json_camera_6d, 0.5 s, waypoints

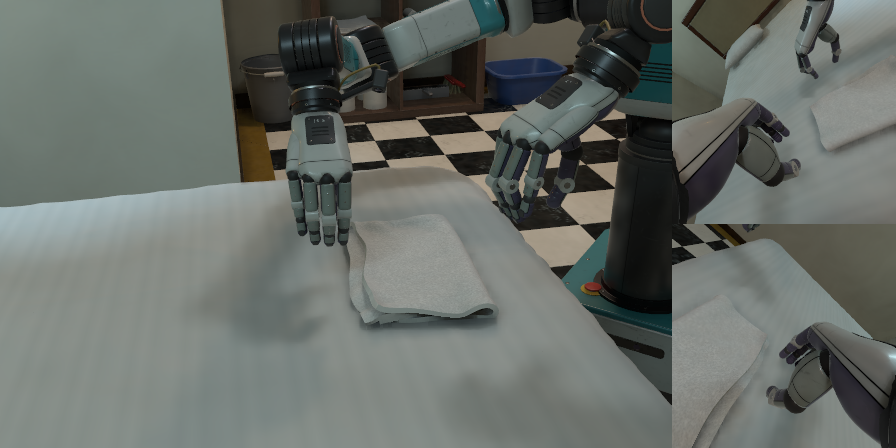R 0 -2 916, 4 88 47, 8 47 -88, 46, tips 15 17 122, 21 78 123, 4 78 123, -13 78 120, -27 80 107. L 207 -26 779, 4 90 43, 97 -14 19, 37, tips 15 -21 122, 21 -74 123, 4 -73 123, -12 -74 119, -28 -76 107. Camera 490, -5 -90 -43
{"right": {"position": [0.000, -0.002, 0.916], "rotation": [0.996, -0.073, 0.051, 0.079, 0.470, -0.879], "gripper": 0.046, "thumb": [0.015, 0.017, 0.122], "index": [0.021, 0.078, 0.123], "middle": [0.004, 0.078, 0.123], "ring": [-0.013, 0.078, 0.120], "little": [-0.027, 0.080, 0.107]}, "left": {"position": [0.207, -0.026, 0.779], "rotation": [-0.234, -0.409, 0.882, 0.971, -0.140, 0.193], "gripper": 0.037, "thumb": [0.015, -0.021, 0.122], "index": [0.021, -0.074, 0.123], "middle": [0.004, -0.073, 0.123], "ring": [-0.012, -0.074, 0.119], "little": [-0.028, -0.076, 0.107]}}

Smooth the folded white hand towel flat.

{"right": {"position": [0.051, 0.061, 0.887], "rotation": [0.991, -0.093, 0.092, 0.126, 0.485, -0.866], "gripper": 0.046, "thumb": [0.015, 0.017, 0.122], "index": [0.021, 0.079, 0.123], "middle": [0.004, 0.077, 0.123], "ring": [-0.013, 0.079, 0.120], "little": [-0.027, 0.080, 0.107]}, "left": {"position": [0.206, -0.026, 0.780], "rotation": [-0.234, -0.410, 0.882, 0.971, -0.140, 0.193], "gripper": 0.037, "thumb": [0.015, -0.021, 0.122], "index": [0.021, -0.073, 0.123], "middle": [0.004, -0.074, 0.123], "ring": [-0.012, -0.074, 0.119], "little": [-0.028, -0.076, 0.107]}}
